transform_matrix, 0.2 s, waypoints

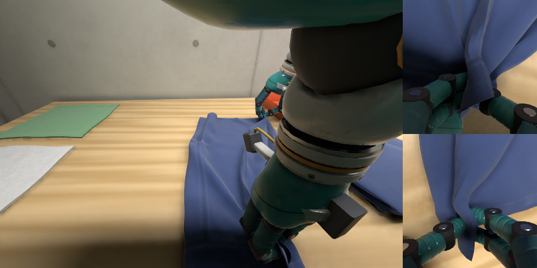R 583 -405 40, 26 17 -95, 44 86 27, 0, tips 0 -12 143, 12 5 145, -12 4 146. L 251 -156 36, 0 -6 -100, -4 -100 6, 0, tips 0 7 145, 12 -4 146, -12 -6 146. Base. Head -20 32. Camera 192 -31 265, 80 -29 -53, -34 -94 0
right matrix: -0.858 0.441 0.264 0.583 0.491 0.855 0.167 -0.405 -0.152 0.272 -0.950 0.040; gripper: 0.000; thumb: 0.000 -0.012 0.143; index: 0.012 0.005 0.145; middle: -0.012 0.004 0.146
left matrix: 0.999 -0.041 0.004 0.251 -0.040 -0.998 -0.056 -0.156 0.007 0.056 -0.998 0.036; gripper: 0.000; thumb: 0.000 0.007 0.145; index: 0.012 -0.004 0.146; middle: -0.012 -0.006 0.146
base: 0.000 0.000 0.000
head: -0.349 0.559

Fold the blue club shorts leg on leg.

right matrix: -0.858 0.455 0.238 0.584 0.482 0.874 0.067 -0.404 -0.178 0.172 -0.969 0.039; gripper: 0.035; thumb: 0.000 -0.028 0.145; index: 0.012 0.028 0.146; middle: -0.012 0.027 0.147
left matrix: 0.999 -0.041 0.004 0.252 -0.040 -0.998 -0.056 -0.156 0.006 0.056 -0.998 0.036; gripper: 0.040; thumb: 0.000 0.031 0.146; index: 0.012 -0.029 0.146; middle: -0.012 -0.029 0.147
